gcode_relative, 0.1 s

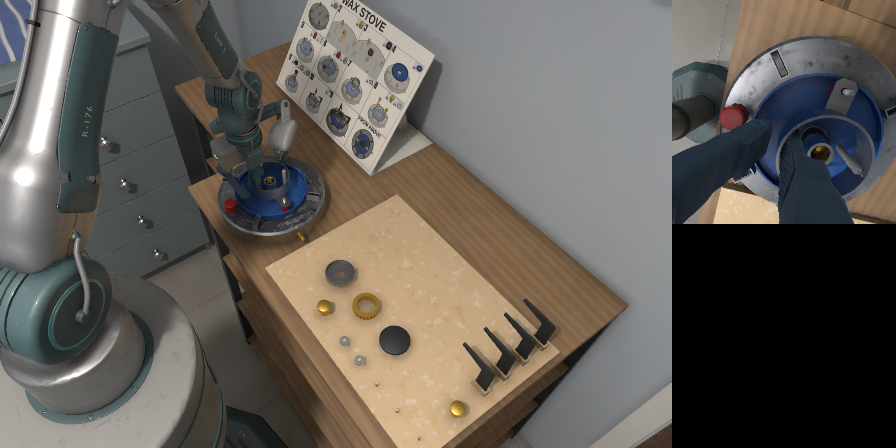R 453 195 82, 1 0 -100, 99 -14 1, 14. Camera 70 -460 893, 43 45 -78, 72 -69 -1

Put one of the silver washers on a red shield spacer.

G91 G1 X1.8 Y-0.3 Z0.3
